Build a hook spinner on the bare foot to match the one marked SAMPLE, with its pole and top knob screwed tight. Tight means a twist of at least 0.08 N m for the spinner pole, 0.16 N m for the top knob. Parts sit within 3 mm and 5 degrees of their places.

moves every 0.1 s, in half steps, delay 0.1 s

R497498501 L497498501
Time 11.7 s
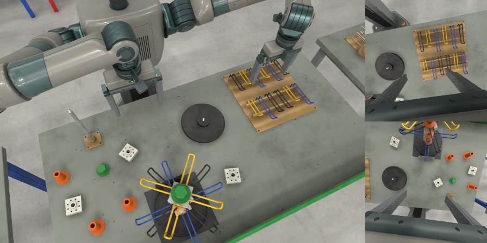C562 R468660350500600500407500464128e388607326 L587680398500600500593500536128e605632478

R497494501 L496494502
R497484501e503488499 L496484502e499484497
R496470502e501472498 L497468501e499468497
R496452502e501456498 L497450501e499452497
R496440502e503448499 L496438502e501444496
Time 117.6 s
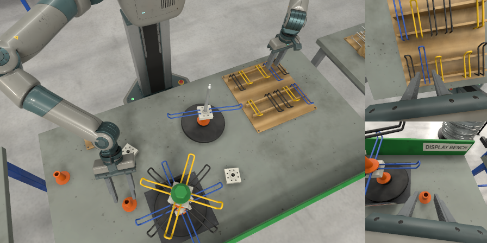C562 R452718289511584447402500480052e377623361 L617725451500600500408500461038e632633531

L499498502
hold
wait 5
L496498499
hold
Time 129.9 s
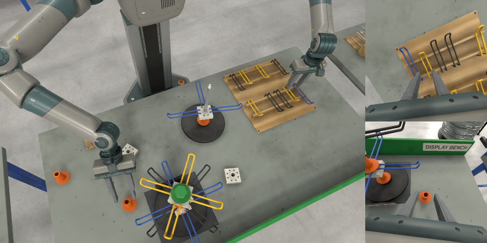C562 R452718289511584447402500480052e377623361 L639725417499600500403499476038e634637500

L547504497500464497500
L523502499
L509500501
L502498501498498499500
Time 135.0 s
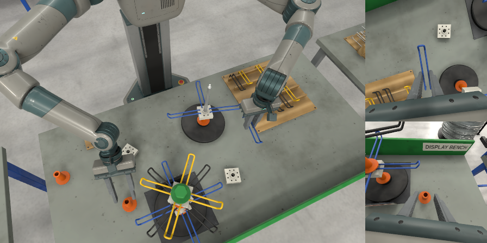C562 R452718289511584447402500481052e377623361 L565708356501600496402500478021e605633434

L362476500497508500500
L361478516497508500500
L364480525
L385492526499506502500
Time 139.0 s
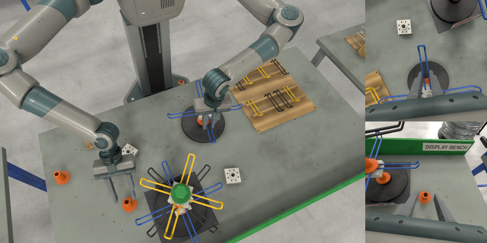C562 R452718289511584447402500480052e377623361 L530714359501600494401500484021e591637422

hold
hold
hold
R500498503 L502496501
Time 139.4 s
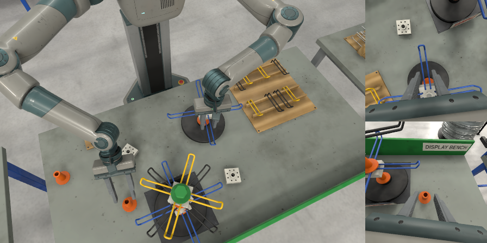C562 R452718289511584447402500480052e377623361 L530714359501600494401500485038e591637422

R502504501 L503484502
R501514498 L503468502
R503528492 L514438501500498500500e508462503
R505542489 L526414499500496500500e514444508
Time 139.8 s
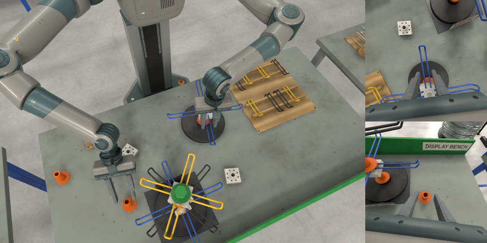C562 R452721288511584447402500481052e378624361 L531709359501600494401500485038e592634422

R507550487 L546398501500494500500e524440515
R505548489 L561398512502494501500e535446527
R503536492 L575410529502492501500e548450542
R502522497 L579428552503492500500e559464555
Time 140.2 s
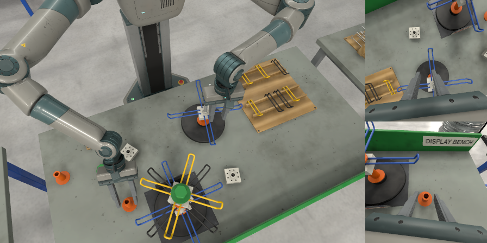C562 R453729285511584447402500481052e382629359 L540692361501600494402500481038e598624427

R501510498 L580448577503490500500e569472569
R500500500500500500460 L576466599504490501500e577484582
R500498503500500500460 L575488615504490501500e578498590
R500496503500500500462 L571504625504492501500
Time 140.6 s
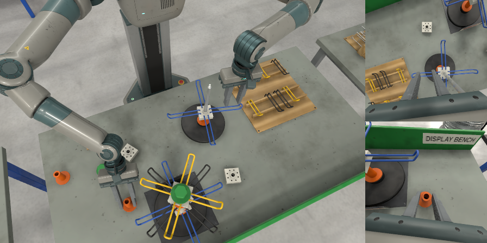C562 R453731285511584447402500480025e382630359 L553685375501600495403500475038e611620441

L564522627504492501500
L556538624504492501500
L547556620504492501500
L539572617504490501500
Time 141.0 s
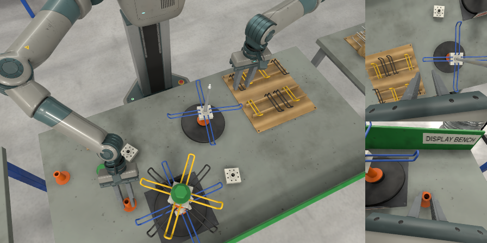C562 R453731285511584447402500480025e382630359 L564691397501600497404500471038e623624459

L531586611504490501500
L525598606503490500500
L519606604503492500500e527552579
L515606599502492501500e519548573
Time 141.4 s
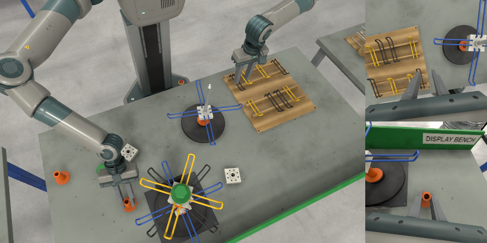C562 R453731285511584447402500480025e383630359 L569707415501600498406500465038e630633474

L512596590503492502500
L510582576
L508560555502496501500
L503540537
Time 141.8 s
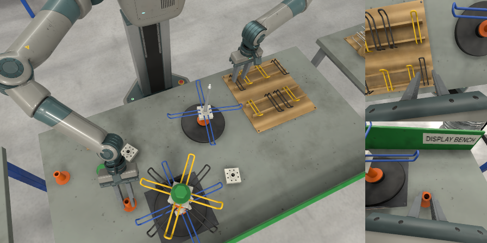C562 R453731285511584447402500480025e383630359 L570723428500600500408500462038e632640485

L502520521501498498500
L500508510
hold
L499498502500500500500
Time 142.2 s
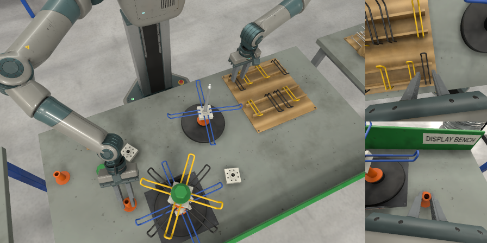C562 R453731285511584447402500480025e383630359 L571725431500600500408500461038e632641487

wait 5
L497498500
hold
hold
hold
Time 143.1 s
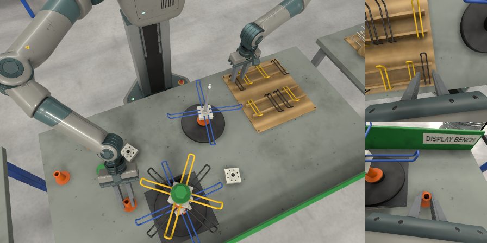C562 R453731285511584447402500480025e383630359 L571725431500600500408500461038e632641487

R499486502
R498474506
R492456521
R485446541500498500500
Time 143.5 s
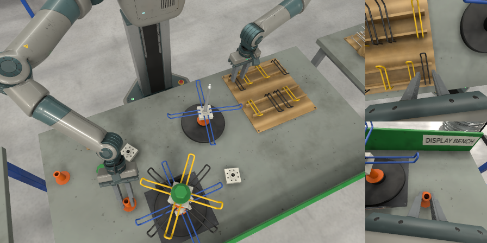C562 R453727286511584447402500480025e381628360 L571725431500600500408500461038e632641487

R484440570
R492440590500496500500e449464523
R517436603500494500500e470466515
R543432605e498462503
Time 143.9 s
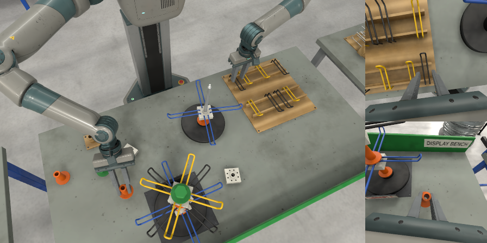C562 R451717299512584447402500478025e372623363 L570725431500600500408500461038e632641487

R564428603502494501500
R576424599502494501500
R581424600502494501500
R584422599500494500500
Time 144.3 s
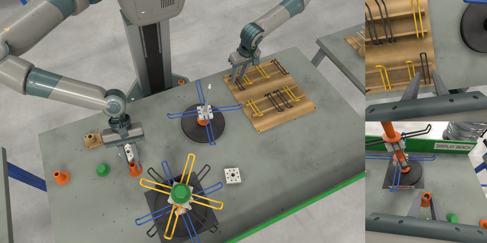C562 R463704316514584447403500475025e375616362 L571725431500600500408500461038e632641487

R583422601500494500500e564450482
R583420601502494501500e576444483
R582420598502494501500e582440485
R582422598502494501500e593442488
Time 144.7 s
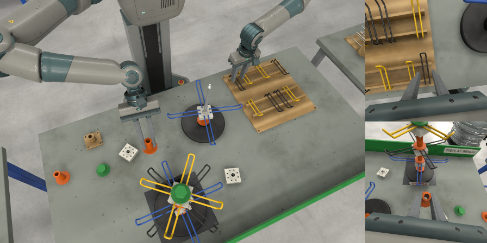C562 R478691334515584448404500472025e387607360 L571725431500600500408500461038e632641487

R582422598e596442490
R581422600500494500500e601440496
R581422600500494500500e602436502
R581422600500494500500e605434509
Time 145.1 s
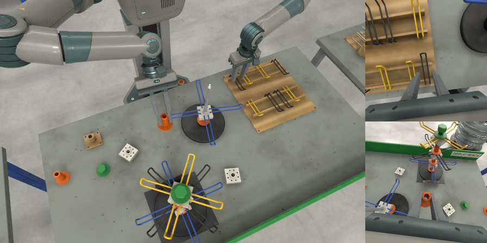C562 R492677350517584448405500469025e404596359 L571725431500600500408500461038e632641487

R582422598502494501500e606434514
R580422597502494501500e605436521
R583424594501494498500e602436529
R584426585501494498500
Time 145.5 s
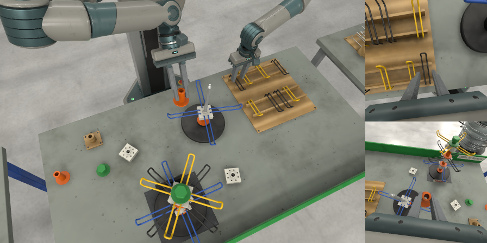C562 R506664367518584449406499466025e422584362 L571725431500600500408500461038e632641487

R593434562501494498500
R596446537500494500500 L497498500
R586468510
R568488497
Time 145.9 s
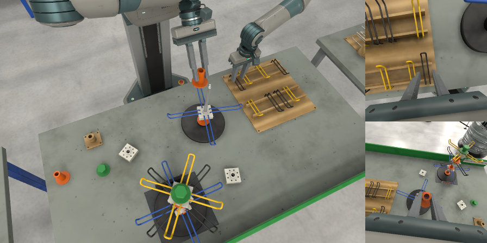C562 R523654375519584450407499463025e438577368 L571725431500600500408500461038e632641487

R539504494
R517510497500498497500 L497498500
R503508500
hold
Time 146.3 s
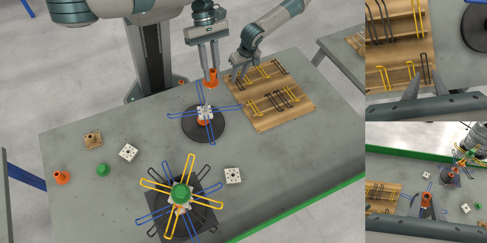C562 R529656374521584450408500462025e442579368 L571725431500600500408500461038e632641486

hold
hold
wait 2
R494498501
hold
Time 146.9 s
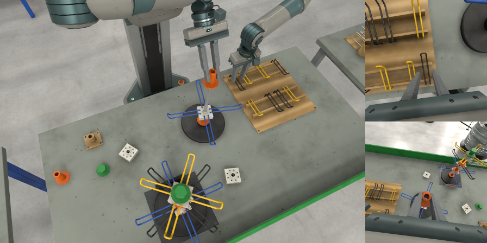C562 R529656374521584450408500462025e442579368 L571726431500600500408500461038e632641487

R494498501
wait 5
R497504500
R496512499
R496524499
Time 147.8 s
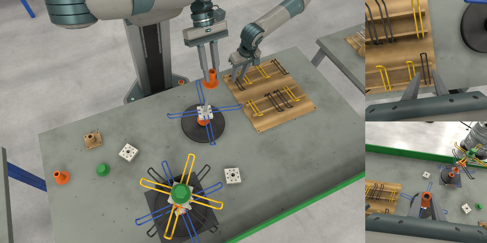C562 R528656374521584450408500462025e442580367 L571725431500600500408500461038e632641487

R497534500
R497546500
R499558502e517532490
R496576502
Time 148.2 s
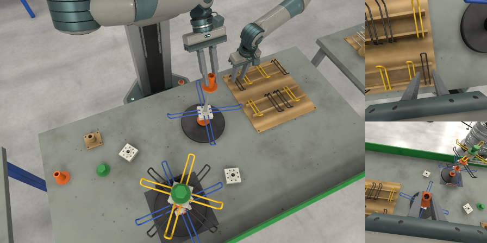C562 R528663374521584450408500462025e444584366 L571725431500600500408500461038e632641487

R496594502
R496606502
R497610500
R497610500
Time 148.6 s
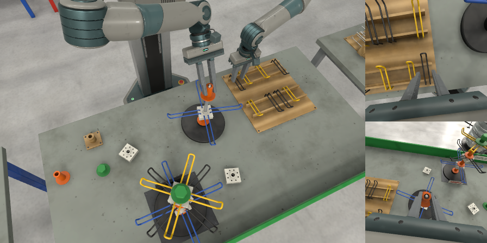C562 R528680374521584450408500462025e449595363 L571725431500600500408500461038e632641487

R496608502
R496594502
R496574502
R496548502
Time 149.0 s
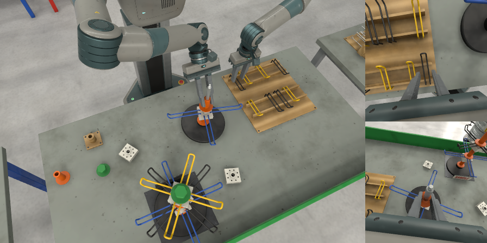C562 R528698374521584450408500462025e452608361 L571726431500600500408500461038e632641487

R496528502
hold
hold
R497500500
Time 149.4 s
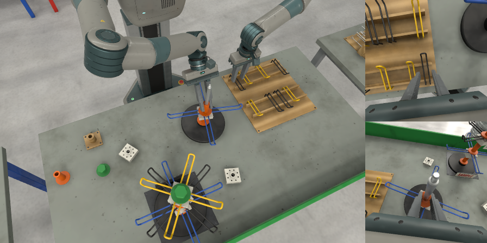C562 R528703374521584450408500462025e453611361 L571725431500600500408500461038e632641487

hold
hold
R497500500500500500527
hold
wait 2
